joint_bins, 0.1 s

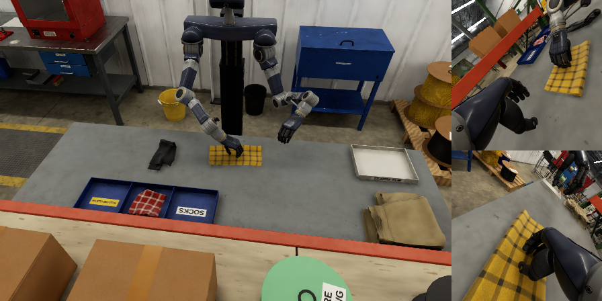R joints -2 59 -55 41 82 -69 -69, 546 85 15, -1 4 -100, -9 99 5, 26, tips 15 28 123, 21 68 125, 4 69 125, -13 66 122, -28 68 109. L joints 48 37 -15 85 57 -95 -54, 520 352 132, 19 -15 -97, -76 60 -24, 50, tips 15 -14 124, 21 -79 125, 4 -79 125, -13 -79 122, -28 -81 110. Torso joints 590. Base. Camera 1714 217 1183, -71 -11 -70, -13 99 -2

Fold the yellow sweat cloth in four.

128 128 128 128 128 128 128 62 128 128 128 128 128 128 128 128 128 128 127 128 128 127 128 128 128 128 128 128 128 128 132 128 128 128 128 128 128 128 128 128 128 128 128 128 128 128 128 128 128 128
